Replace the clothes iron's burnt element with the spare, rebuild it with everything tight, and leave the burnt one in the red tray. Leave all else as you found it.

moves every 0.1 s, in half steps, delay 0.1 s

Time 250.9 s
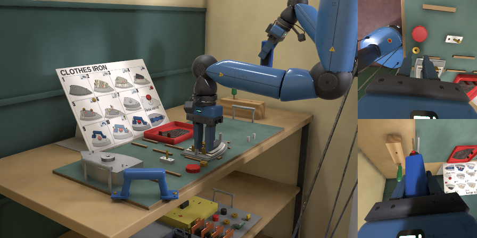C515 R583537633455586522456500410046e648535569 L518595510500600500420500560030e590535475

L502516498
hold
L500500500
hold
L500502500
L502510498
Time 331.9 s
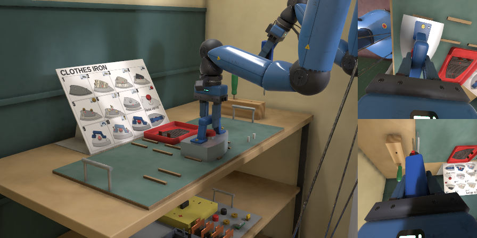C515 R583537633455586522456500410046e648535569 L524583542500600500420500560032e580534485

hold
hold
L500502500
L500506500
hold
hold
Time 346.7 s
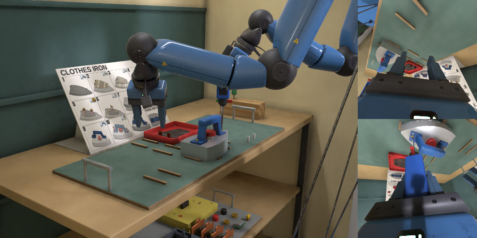C515 R531553556448585508486500401046e634533561 L481571502505591542401500511055e557529476

R502492500
R502466500
R504438500
R506416499
R504416496
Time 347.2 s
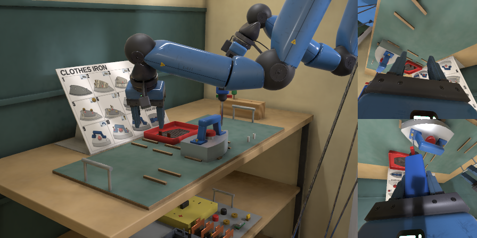C515 R531544557450586507486500401046e629532561 L480571502505591542401500511055e556529476

R492432485500494500500
R479456473500486500500
R465476456500476500500
R456488441500466500500
R457494431500462500500
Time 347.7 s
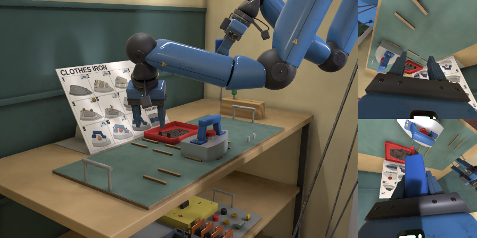C515 R526532549449586500499500400046e618528558 L480571502505591542401500511055e557529476

R458498429500462502500
R455500431500462502500
R455502435500464500500
R462510443498468500500
R471524454498472502500
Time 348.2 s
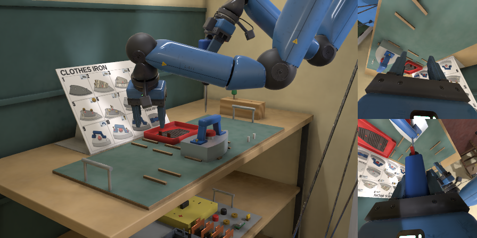C515 R513532530452586483534500406046e608523554 L480571502505591542401500511055e557529476

R483544472500484502500
R495556487
R502550496
R502534500500500500500
R502516500
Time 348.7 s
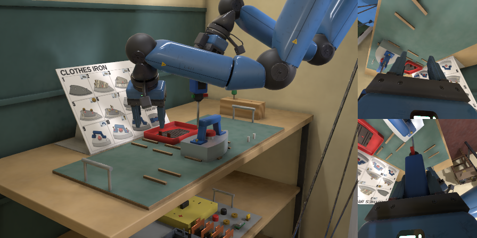C515 R510545525454586478543500410046e610524554 L480571502505591542401500511055e557529476

R500504500
hold
hold
R504508502500500502500
R504518502498500504500
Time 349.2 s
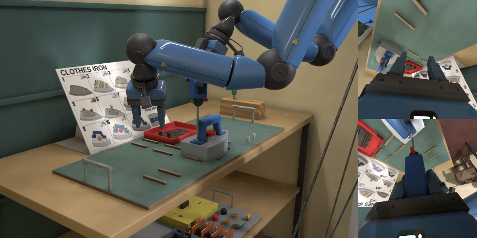C515 R510547525454586478543500410046e611524554 L480571502505591542401500511055e557529476

R502518502
R500514502
R500510500
R502510500
R502510498
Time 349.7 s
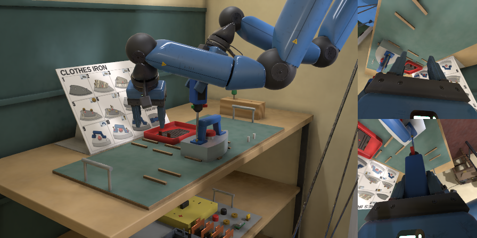C515 R510551525453585477543500410046e612525555 L480571502505591542401500511055e557529476

R502514498
R500518498
R500522498
R498522500
hold
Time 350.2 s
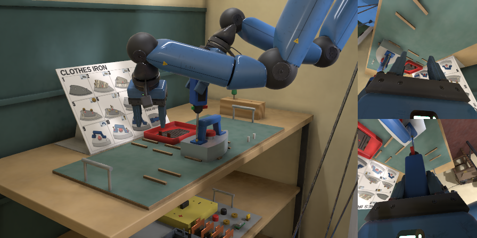C515 R510552525452585478543501410046e612525555 L481571502505591542401500511055e557529476

hold
R500522498
hold
R498524498
hold
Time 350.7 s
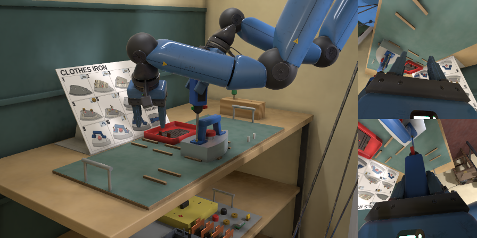C515 R510552525452585478543501410046e612525555 L481571502505591542401500511055e557529476

hold
R500524500
hold
hold
R498524500
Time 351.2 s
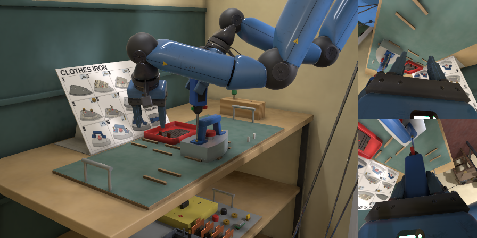C515 R510552525452585478543500410046e612525555 L481571502505591542401500511055e557529476

hold
hold
hold
hold
hold
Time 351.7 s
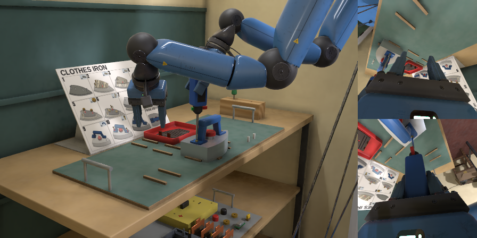C515 R510552525453585478543500410046e612525555 L481571502505591542401500511055e557529476

R500522498
hold
hold
R500522500
R500524500
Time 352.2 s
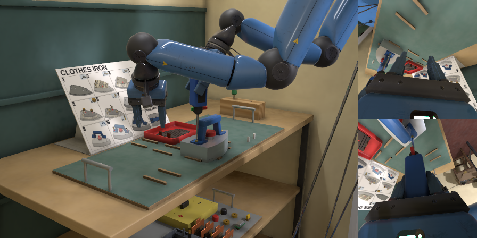C515 R510553525452585478543501410046e612525555 L481571502505591542401500511055e557529476

hold
hold
hold
hold
R498524500
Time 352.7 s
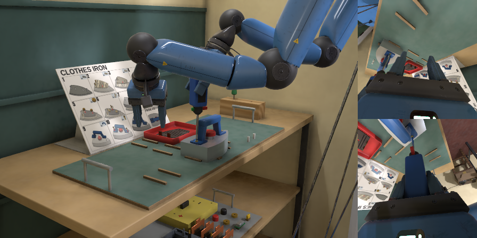C515 R510553525452585477543501410047e612525555 L481571502505591542401500511055e557529476

hold
hold
hold
hold
hold
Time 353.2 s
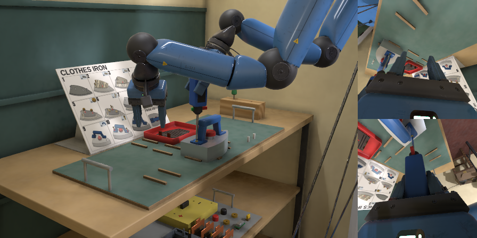C515 R510553525452585477543500410046e612525555 L481571502505591542401500511055e557529476

hold
hold
hold
hold
hold
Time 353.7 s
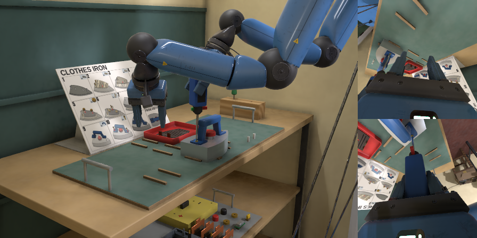C515 R510553525452585477543500410046e613525555 L481571502505591542401500511055e557529476

hold
hold
hold
hold
hold
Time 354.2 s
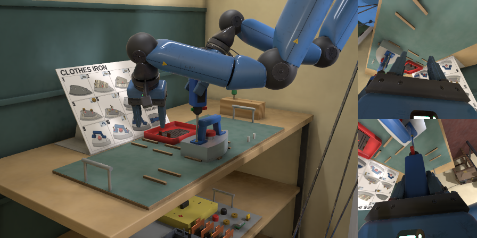C515 R509553525452585477544501410046e612525555 L480571502505591542401500511055e557529476

hold
R502524500
hold
R502516500
R502502502
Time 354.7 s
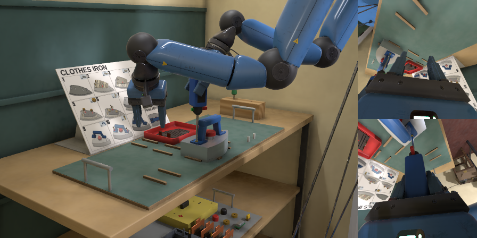C515 R509553525451584477544501410046e613526555 L481571502505591542401500511055e557529476

R502484500
R502456500
R504428498
R504420496
R508428505500504500500
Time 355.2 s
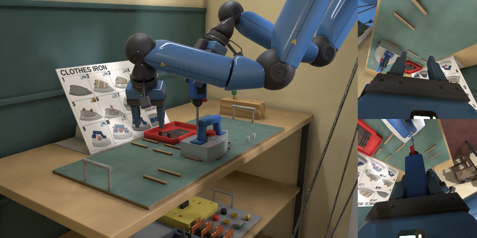C515 R510543525453585477543500410046e609523554 L480571502505591542401500511055e557529476

R510444521500512500500
R517468546500526500500
R528488574500542500500
R540500595500552500500
R547500604500558500500
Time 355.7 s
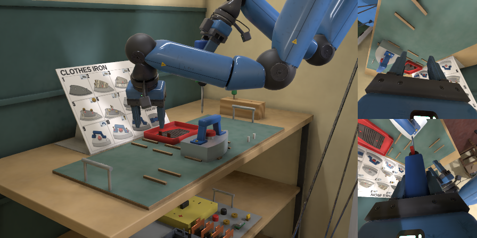C515 R515533537448585489520500402046e613526557 L480571502505591542401500511055e557529476

R547502606502560500500
R545504606502560500500
R545506604500560500500
R547506604500560500500
R549506606502562500500
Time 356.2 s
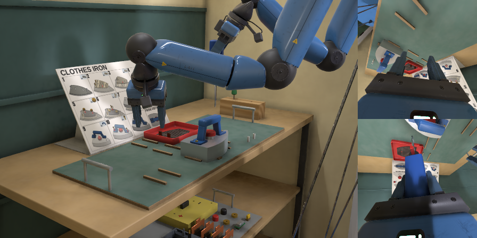C515 R527534566451585518464499407046e623530561 L480571502505591542401500511055e557529476

R551504606502562500500
R550504608500560500500
R551504606500560500500
R549504604502560500500
R547504604502560500500
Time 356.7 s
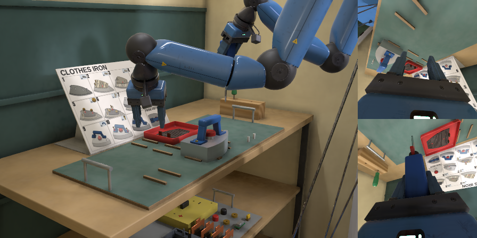C515 R541535595468585542419499441046e625531566 L480571502505591542401500511055e557529476

R547504606502560502500
R547506606502560502500
R551506604502558502500
R553502604502558502500
R553500604502558502500
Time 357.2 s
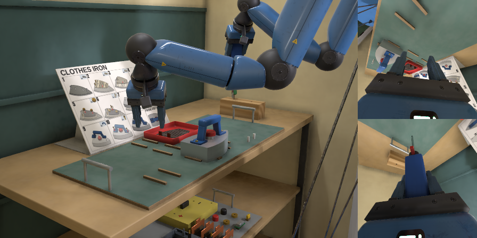C515 R554537624494584554400498493046e622529573 L480571502505591542401500511055e557529476

R551500604502558502500
R551504602502558502500
R549510600502558502500
R550516592500548502500
R550518576498532500500
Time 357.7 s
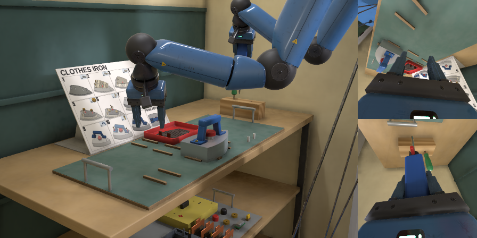C515 R568539652522584550411496546046e617525586 L480571502505591542401500511055e557529476

R548522560496518498500
R547524548496508498500
R540522535496504498500
R530518523496502498500
R517508514
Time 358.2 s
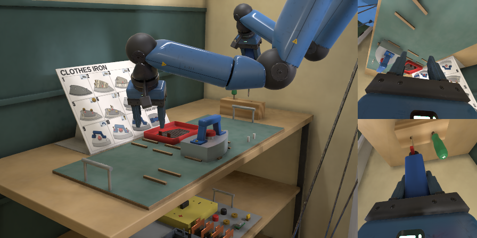C515 R580546666530585544418499557046e620524591 L480571502505591542401500511055e557529476

R508502505
hold
hold
hold
hold
R500504498502502498500
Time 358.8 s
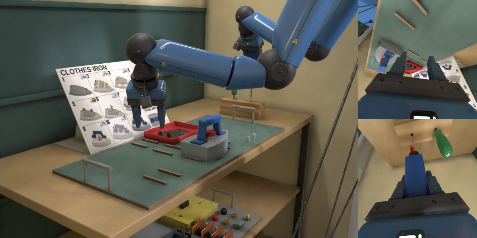C515 R582547667530585543418500557046e620524592 L480571502505591542401500511055e557529476

R500512498504500496500
R500516498
R500518498
R500518498
R498520500
